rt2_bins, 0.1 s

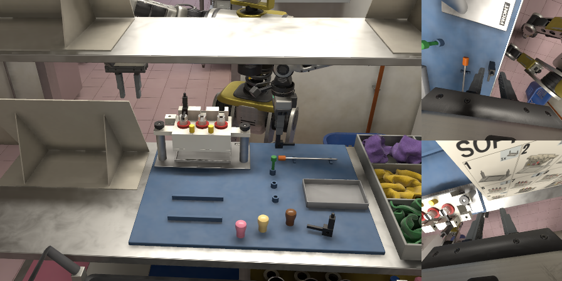R 493 -205 1111, 0 0 -100, 34 -94 0, 36. L 280 185 967, 0 0 -100, -93 -37 0, 32. Base. Camera 1380 448 1637, -77 -35 -54, -40 91 -2

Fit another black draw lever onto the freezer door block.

0 128 128 128 128 128 128 172 128 128 128 128 128 128 181 128 128 128
